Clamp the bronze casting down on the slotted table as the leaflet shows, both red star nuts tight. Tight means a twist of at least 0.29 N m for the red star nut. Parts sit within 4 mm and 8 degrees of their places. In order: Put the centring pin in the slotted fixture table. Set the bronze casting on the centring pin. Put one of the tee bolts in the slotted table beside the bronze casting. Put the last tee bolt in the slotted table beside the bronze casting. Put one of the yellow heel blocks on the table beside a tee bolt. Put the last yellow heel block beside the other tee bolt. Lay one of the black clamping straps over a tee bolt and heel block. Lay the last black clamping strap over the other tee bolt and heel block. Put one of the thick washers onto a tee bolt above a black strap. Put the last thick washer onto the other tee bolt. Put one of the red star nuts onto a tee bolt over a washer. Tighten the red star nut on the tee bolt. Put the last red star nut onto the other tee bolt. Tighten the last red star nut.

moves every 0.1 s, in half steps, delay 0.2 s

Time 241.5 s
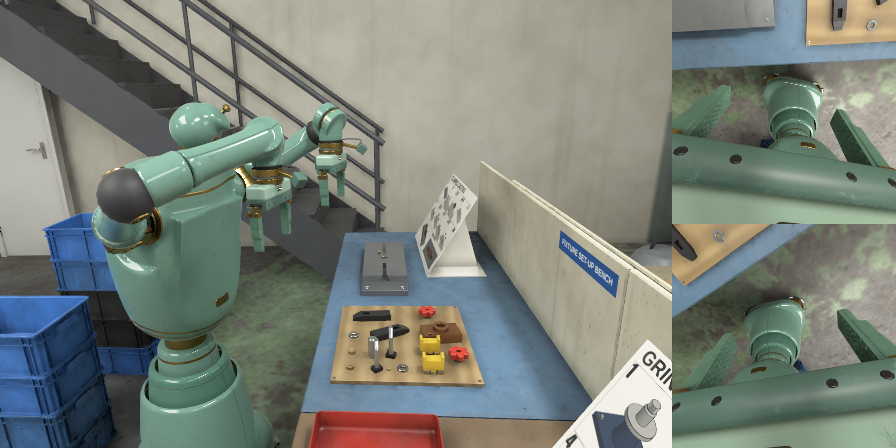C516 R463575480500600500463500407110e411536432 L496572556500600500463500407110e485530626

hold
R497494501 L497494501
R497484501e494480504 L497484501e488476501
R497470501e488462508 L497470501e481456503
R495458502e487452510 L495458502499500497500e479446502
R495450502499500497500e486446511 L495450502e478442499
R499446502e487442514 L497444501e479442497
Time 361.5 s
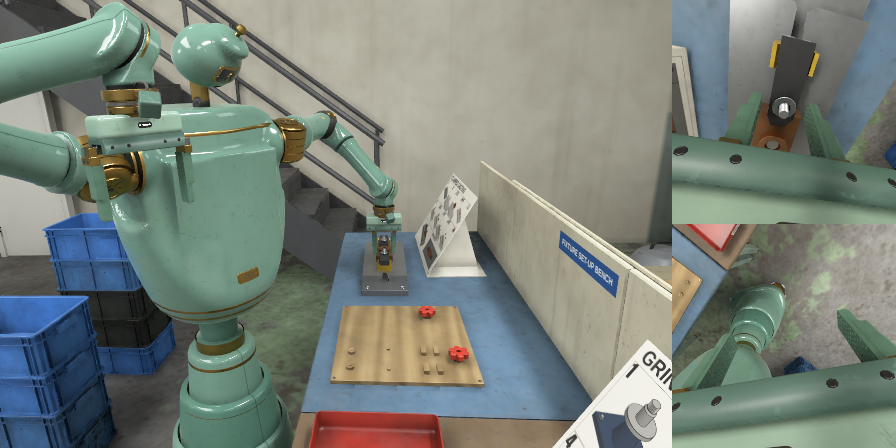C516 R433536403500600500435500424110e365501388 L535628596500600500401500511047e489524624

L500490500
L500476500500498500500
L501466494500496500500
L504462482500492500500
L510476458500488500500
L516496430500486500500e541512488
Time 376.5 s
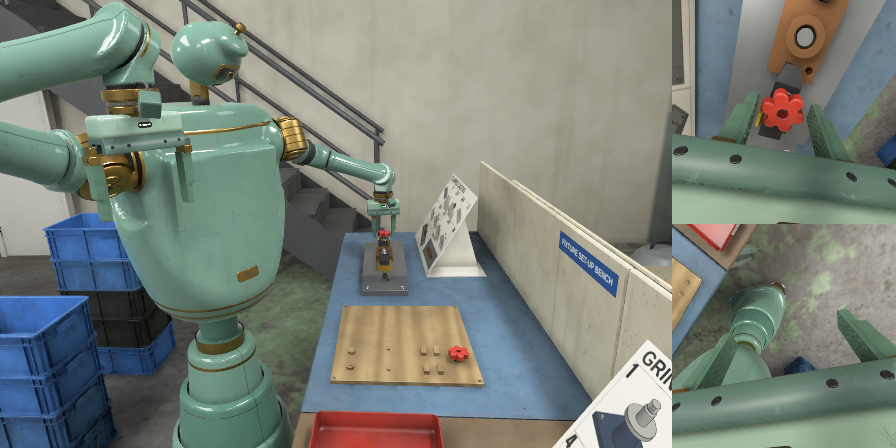C516 R433536403500600500435500424110e365500388 L538624630500600500401500490054e470545626

L500500500500392500500e507480503
L498500499500392500500e505484502
L500498500500392500500e510482502
L500498500500392500500e510482502
L500500500500392500500e510482502
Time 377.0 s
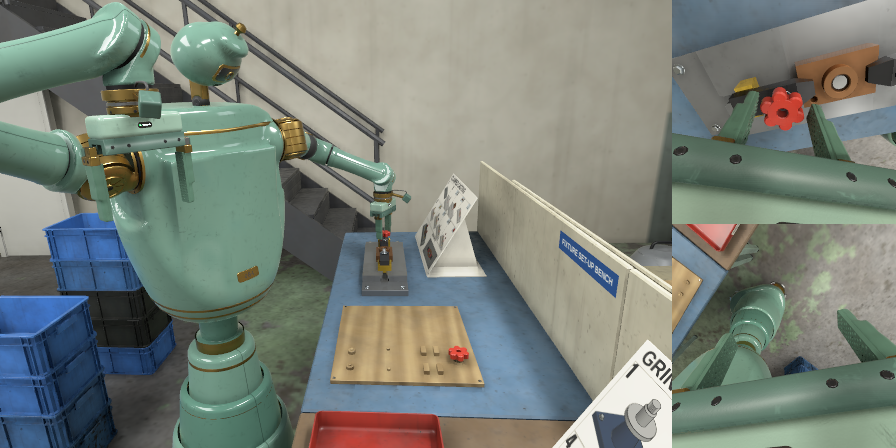C516 R433536403500600500435500424110e365500388 L538624630500600500454500411054e471540627

L500500500500392500500e508482501
L500498500500392500500e511480500
L500498500500392500500e511480500
L500498500498392499500e511482500
L500498500498392499500e511480500
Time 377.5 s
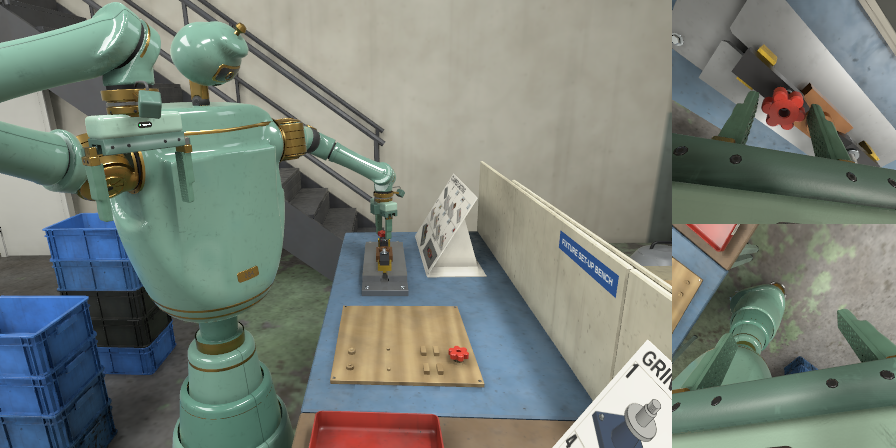C516 R433536403500600500435500424110e365500388 L538624630500600501550501413054e474535627

L500500500500392500500e513480499
L500500500500392500500e513482499
L500500500500396500500e512482499
L500500500500412500500e512482499
L500500500500434500500e510488498
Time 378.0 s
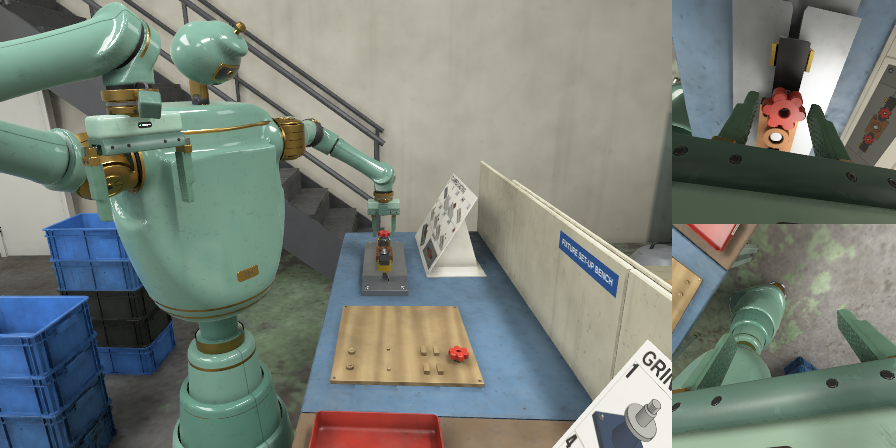C516 R433536403500600500435500424110e364500388 L538624630500600500600500495054e477530627

L500498500500462500500e503492499
hold
hold
hold
L500500500500500500460
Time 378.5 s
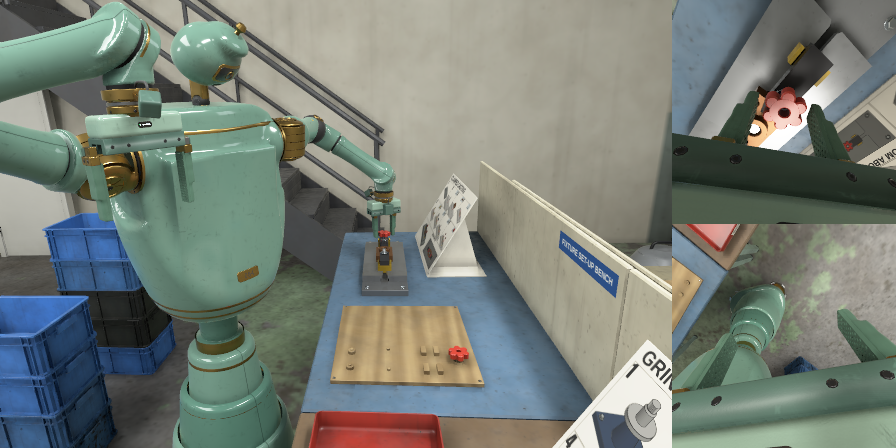C516 R433536403500600500435500424110e365500388 L538624630500600500594500535054e479527627

L500500500500500500460
L500500500500500500460
L500500500500500500490
L500500500500504500490
L500500500500520500490
L500500500500542500500
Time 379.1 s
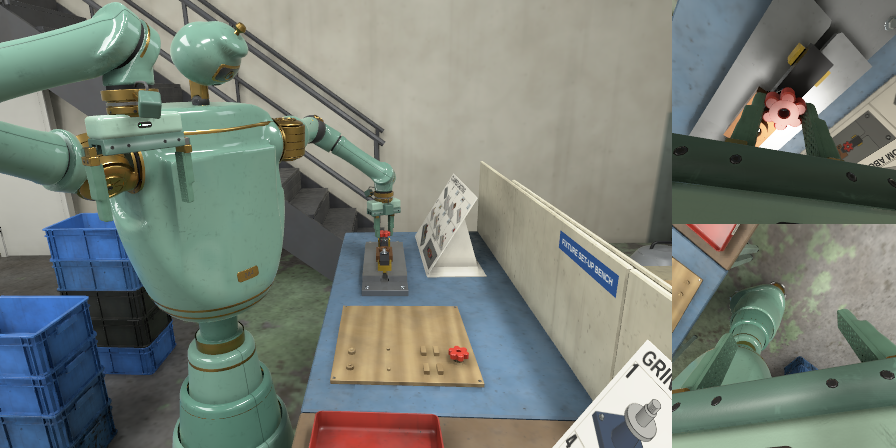C516 R433536403500600500435500424110e365500388 L538624630500600500594501535040e479527627

L500500500501572498500e490516502
L500500500501596498500e481522503
L500500500500606500500e484524502
L502500501500608500500e487522501
L502500501498608499500e487520501
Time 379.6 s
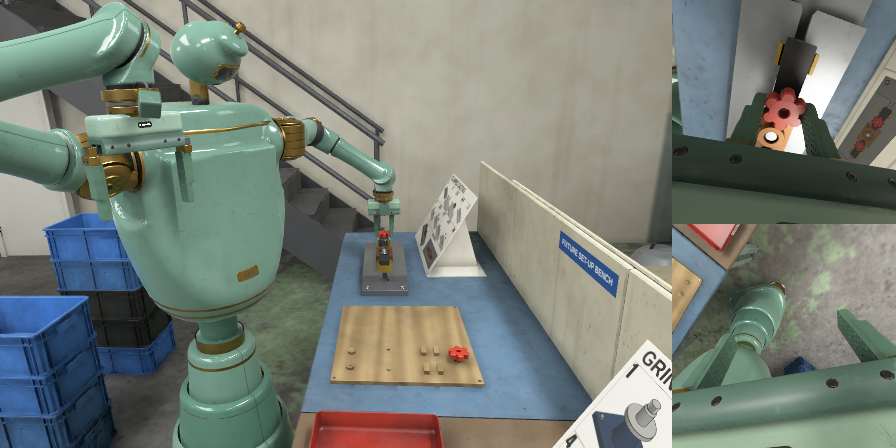C516 R433536403500600500435500424110e365500388 L538624630500600500599500486040e477530627

L500500500498608499500e487522501
L501500498500610500500e487520499
L501500498500610500500e489520500
L501500498498610499500e486520498
L500500500498608499500e487520499
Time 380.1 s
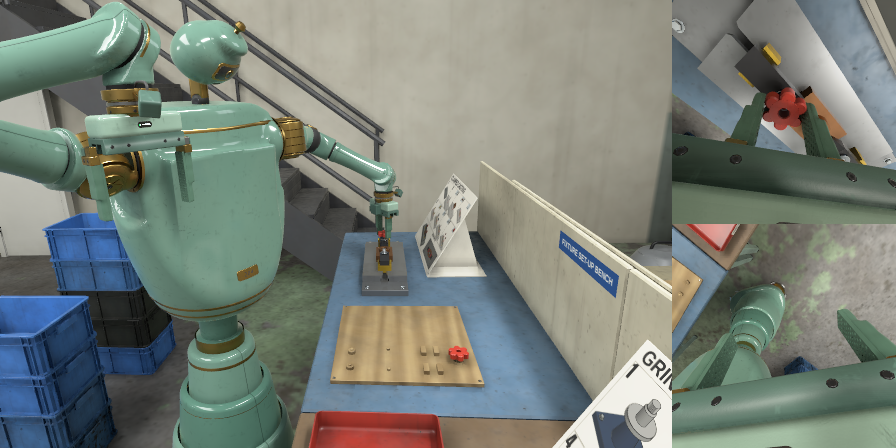C516 R433536403500600500435500424110e364500388 L538624630499600501542501409040e474535627

L500500500498608499500e490518498
L500500500500610500500e490520498
L500500500500610500500e490518498
L500500500500610500500e488518497
L500500500500610500500e493518497
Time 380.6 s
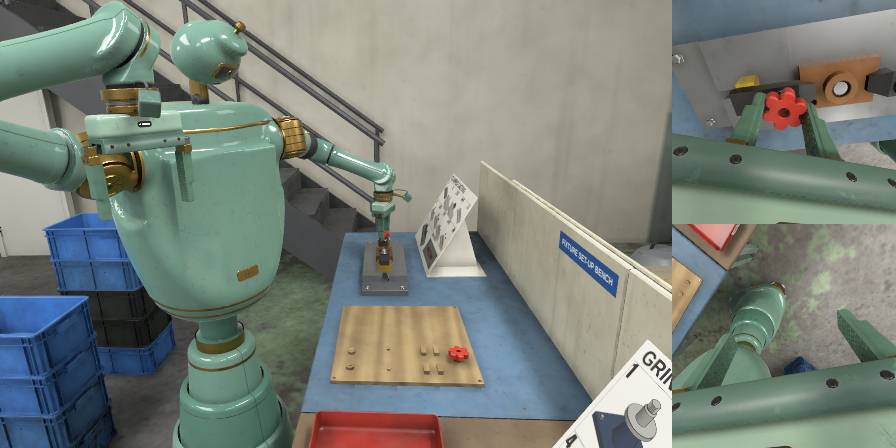C516 R433536403500600500435500424110e364500388 L538624630500600500445500416040e472541627

L498500499500608500500e493516497
L498500499500608500500e493518497
L498500499500610500500e497516497
L498500499499610502500e495516496
L497500501499610502500e495516496
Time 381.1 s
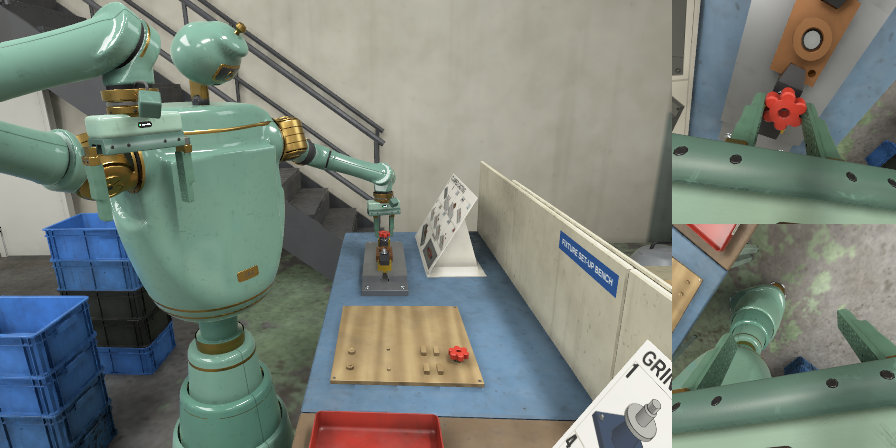C516 R433536403500600500435500424110e365500388 L538624630501600500400501501040e470545626

L497500501500608500500e495516496
L497500501500608500500e495514496
L497500501500610500500e497514497
L497500501501606503500e499514497
L497500501502590501500e499512497
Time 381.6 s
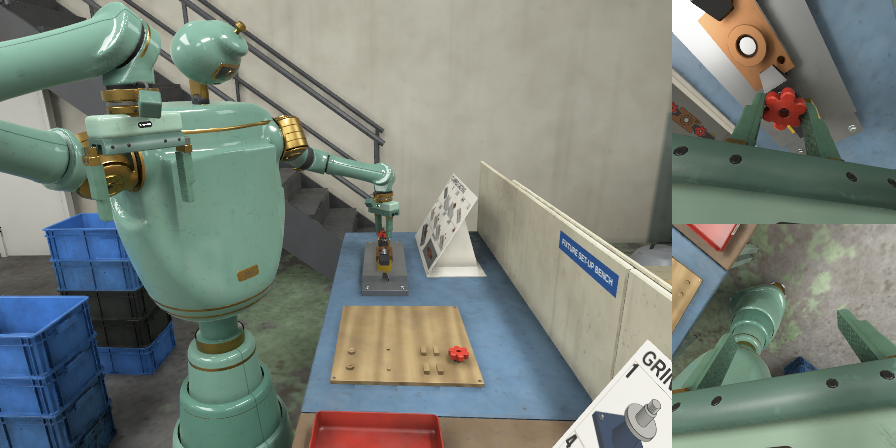C516 R433536403500600500435500424110e364500388 L538624630501600500447501585040e468550625

L497500501502568501500e499508497
L497500501500538500500
hold
L499500502501502503500
L499500502501500503500
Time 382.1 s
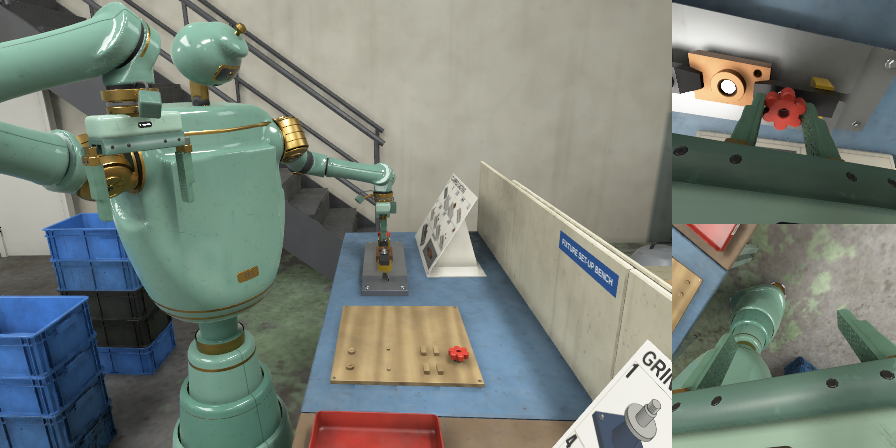C516 R433536403500600500435500424110e365500388 L538624630501600500516500599040e467553624

hold
L497500501500500500515
L497500501502498501514
L499500502502492501500
L502498501500474500500
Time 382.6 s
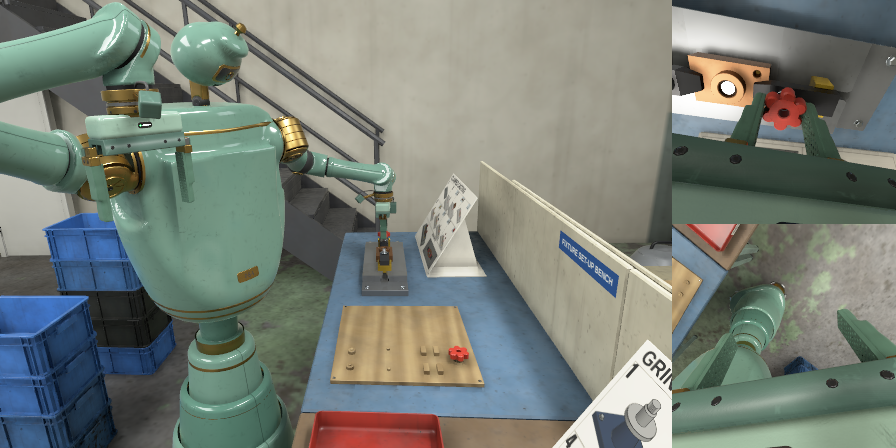C516 R433536403500600500435500424110e365500388 L538624630501600499517501599040e468553624

L501498498500452500500e502494501
L499500497500424500500e504492502
L498500499500402500500e503488503
L500500500500394500500e505486504
L500498500500392500500e505486504
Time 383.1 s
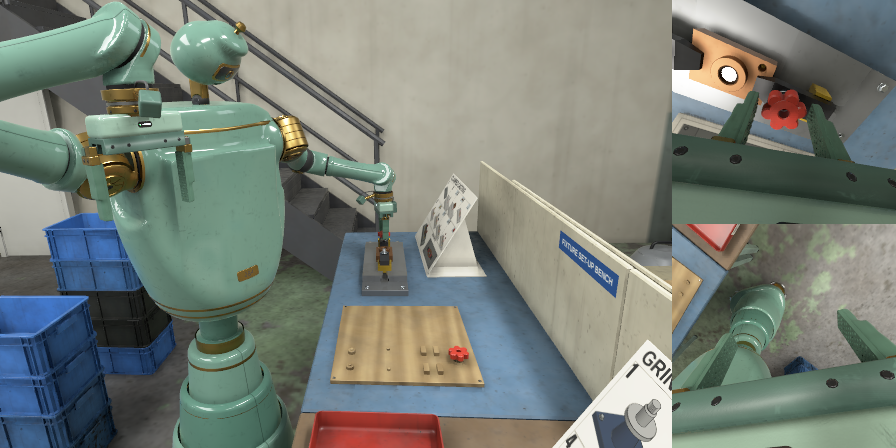C516 R433536403500600500435500424110e364500388 L538624630500600500482500598054e468551624

L500500500500392500500e505486504
L500500500500392500500e505486504
L501498498500392500500e505484504
L500498500500392500500e505482504
L500500500500392500500e507482503
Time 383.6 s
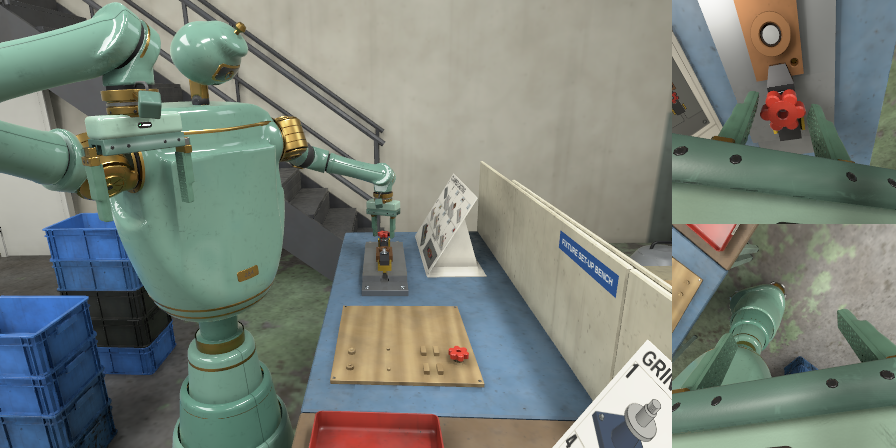C516 R433536403500600500435500424110e365500388 L538625630500600500408500539054e469547625

L499500502500392500500e507484503
L499498502500392500500e507484503
L500498500500392500500e505484502
L501498498500392500500e505482502
L500500500500392500500e510482502
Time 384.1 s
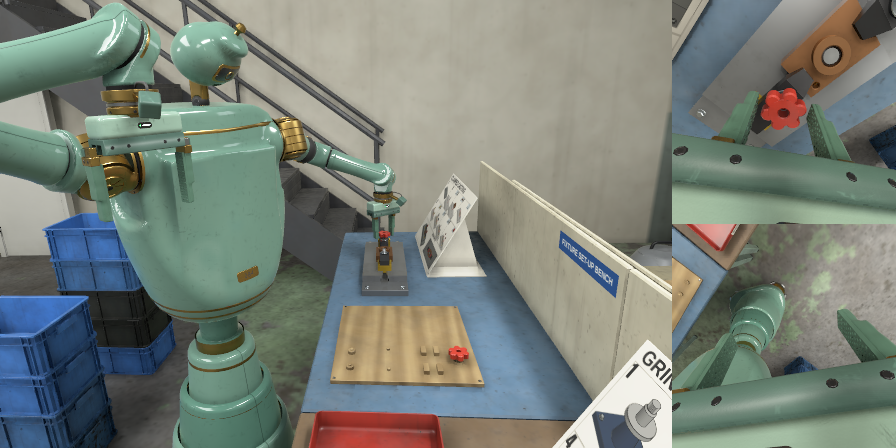C516 R433536403500600500435500424110e365500388 L538625630500600500417500444054e471543626

L500500500498394499500e510484502
L500500500498394499500e510480502
L498500499500392500500e510480502
L500498500500392500500e510482502
L500500500500392500500e511482500
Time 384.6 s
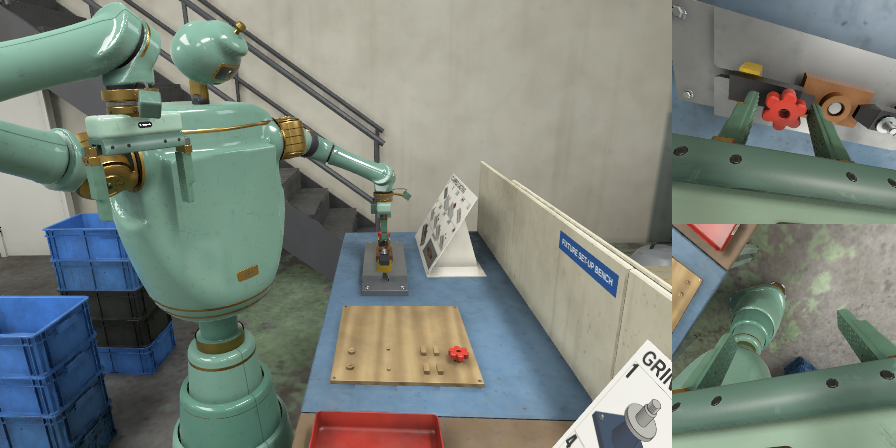C516 R433536403500600500435500424110e364500388 L538624630500600500502500400054e473538627

L499500502500392500500e511482500
L497500501500392500500e511480500
L498498499500392500500e509480500
L498498499500392500500e513480499
L500500500500396500500e512482499
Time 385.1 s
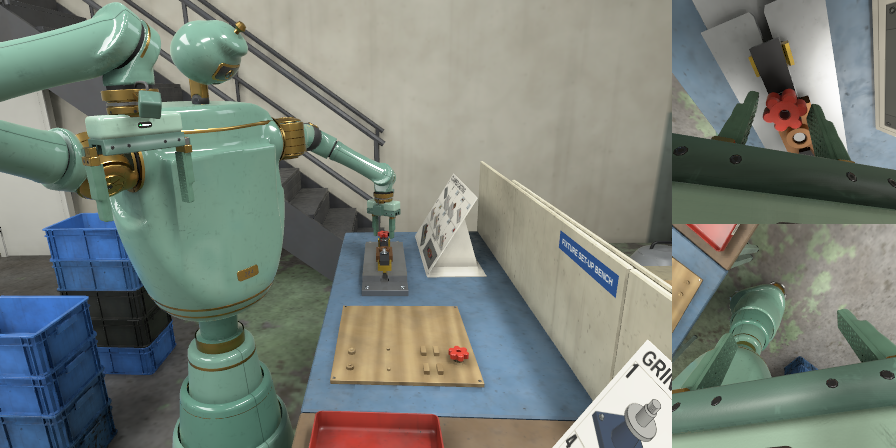C516 R433536403500600500435500424110e364500388 L538625630500600500585500448054e476533627

L502500501500412500500e512484499
L499500502500432500500
L499498502500462500500
hold
hold
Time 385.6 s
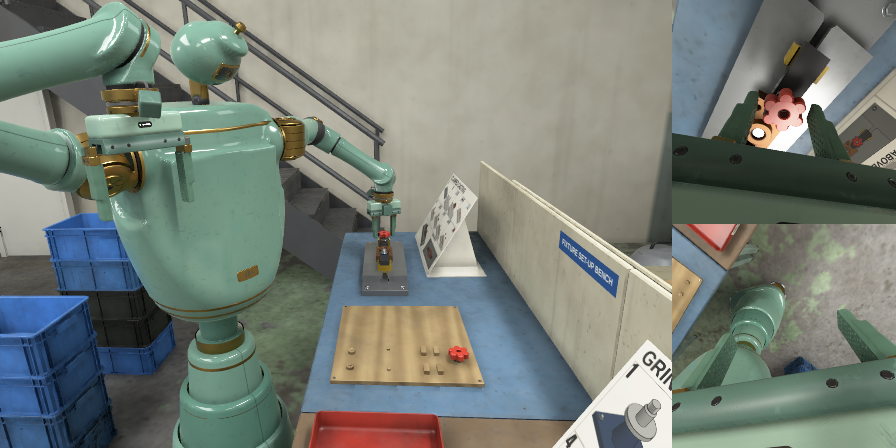C516 R433536403500600500435500424110e364500388 L538624630499600500596501530054e479528627

hold
L500500500500500500460
L500500500500500500460
L500500500500500500460
hold
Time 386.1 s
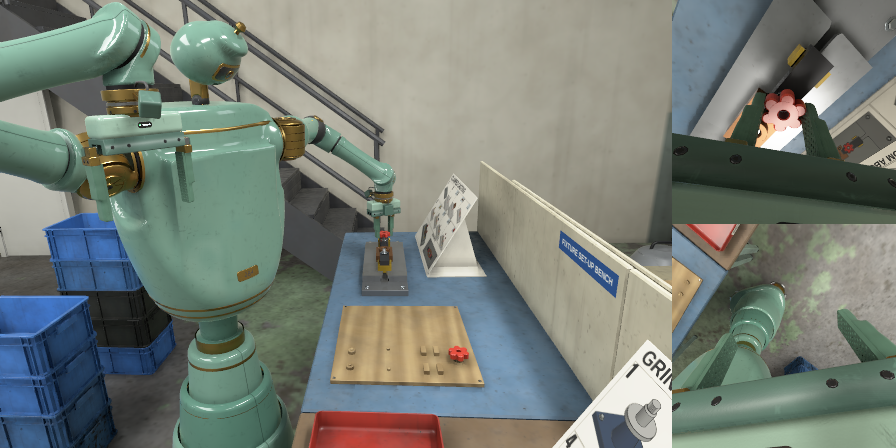C516 R433536403500600500435500424110e364500388 L538624630499600500594501535040e479528627

L500500500501510498500
L500500500501530498500
L500498500500556500500e488514501
L500498500500584500500e484520502
L500498500498602499500e484522502
L500500500500608500500e487520501
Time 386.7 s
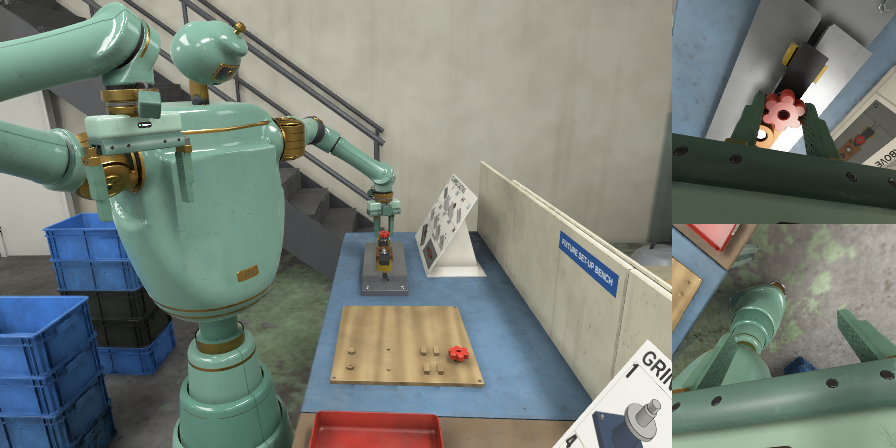C516 R433536403500600500435500424110e364500388 L538624630500600500599500514040e478529627

L500500500500610500500e491520500
L498500499500610500500e491520500
L498498499499610502500e489520500
L498498499499610502500e489520500
L498498499499608502500e490518498
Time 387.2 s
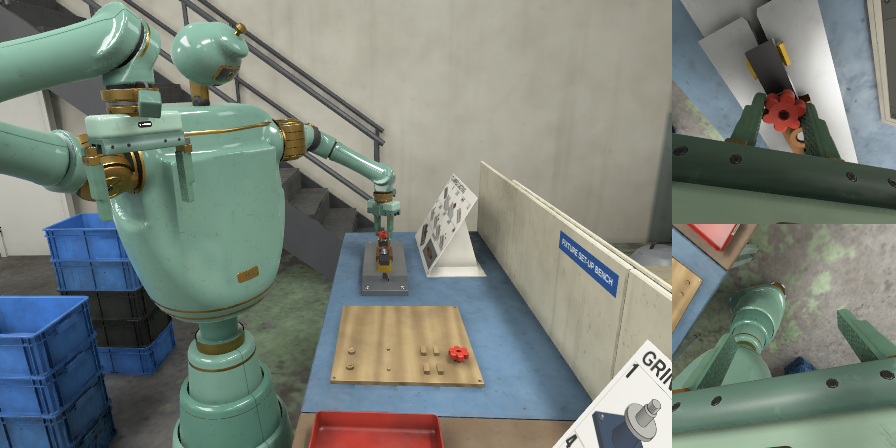C516 R433536403500600500435500424110e365500388 L538625630500600500567500426040e475534627

L498498499500608500500e492518499
L498500499500610500500e490518498
L497500501500610500500e495518498
L497500501501610503500e495516498
L497500501502608501500e495518498
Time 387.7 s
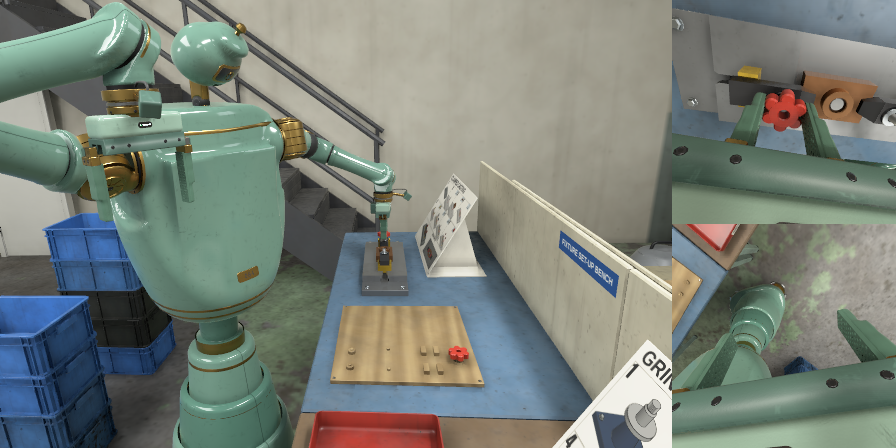C516 R433536403500600500435500424110e365500388 L538624630501600500473500404040e472540627

L498500499502608501500e493518497
L499500502502610501500e497516497
L499500502500610500500e497516497
L499500502500610500500e497516497
L500500500502610501500e497514497
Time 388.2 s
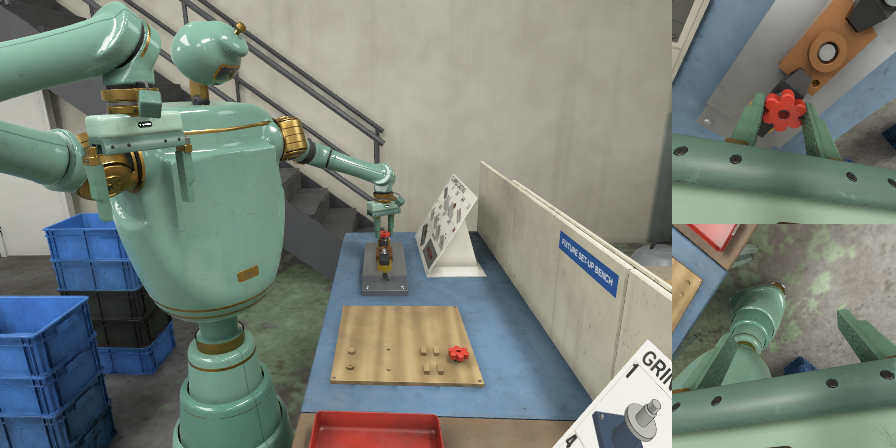C516 R433536403500600500435500424110e365500388 L538625630500600500404500472040e470545626

L500500500502608501500e495516496
L499500502500608500500e495516496
L499500502500610500500e495514496
L499500502500610500500e495514496
L499500502500610500500e495514496
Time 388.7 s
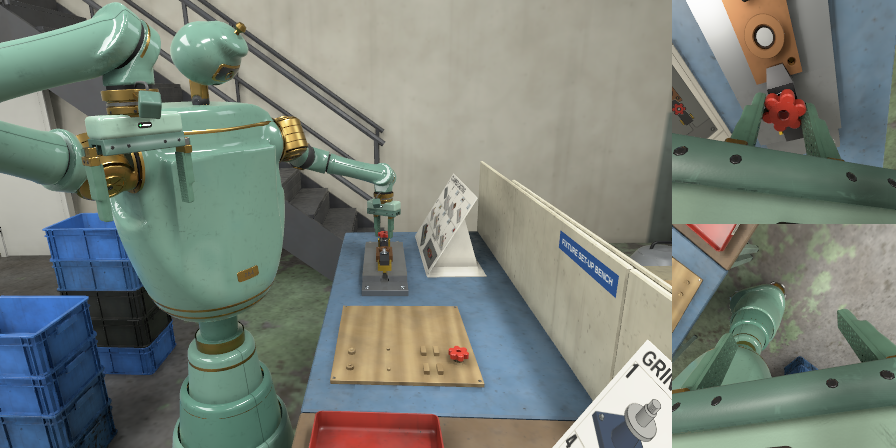C516 R433536403500600500435500424110e365500388 L538625630500600500424500566040e469549625

L499500502501598498500e495514496
L499500502501580498500e497510497
L500500500500554500500e499506497
hold
L500500500500506500500
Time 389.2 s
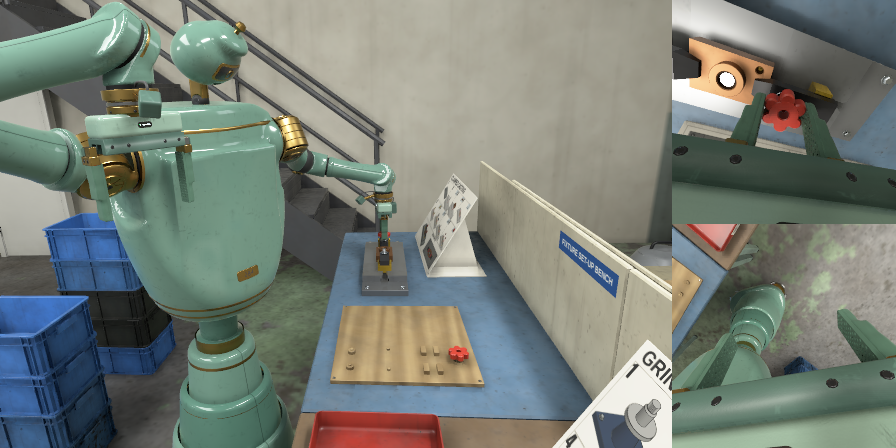C516 R433536403500600500435500424110e364500388 L538625630500600499506501600040e468552624

hold
hold
L500500500500498500514
L500500500502492501500
L500500500502474501500
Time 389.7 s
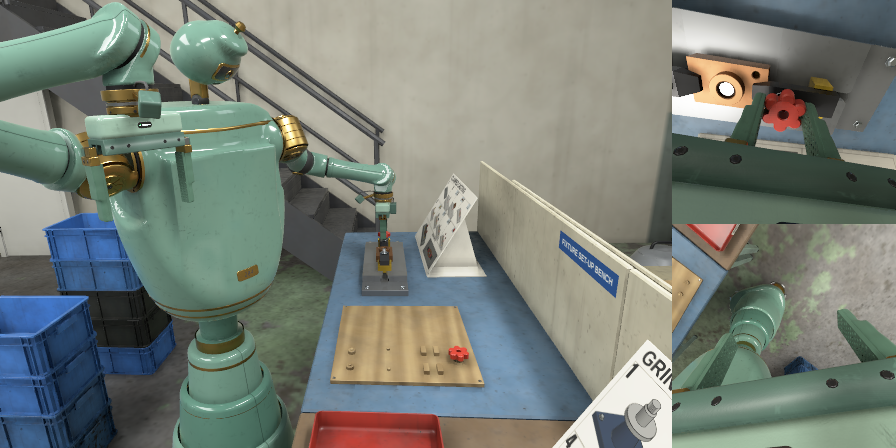C516 R433536403500600500435500424110e364500388 L538625630500600499517501599043e468553624

L500500500500452500500
L500500500500424500500e501494503
L500498500500402500500e501494503
L500498500500394500500e500488504
L500498500500392500500e500484504
